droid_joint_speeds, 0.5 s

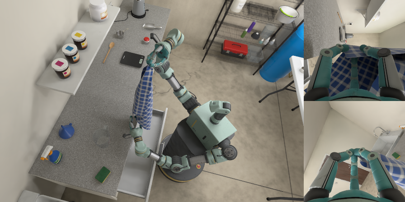R joints 146 49 -51 73 122 -107 -130, 381 -340 1656, 92 39 0, 0 0 -100, 0, tips 0 -6 147, 6 2 146, -8 5 147. L joints 59 -17 -47 58 -83 64 -56, 463 -345 1082, -27 -96 7, 50 -8 86, 29, tips 0 24 146, 20 -12 147, -17 -10 147. Torso joints 333. Camera 765 154 2348, -34 -38 -86, -84 53 10

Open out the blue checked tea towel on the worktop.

[0.00, 0.00, 0.00, 0.00, 0.00, 0.00, 0.00, 0.72, 0.000, 0.000, 0.000, 0.000, 0.000, 0.000, 0.000, 0.000, 0.000, 0.00, 0.00, 0.00, 0.00, 0.00, 0.00, 0.00, 0.92, 0.000, -0.013, 0.002, -0.014, 0.006, 0.000, 0.014, 0.008, 0.000, 0.000]
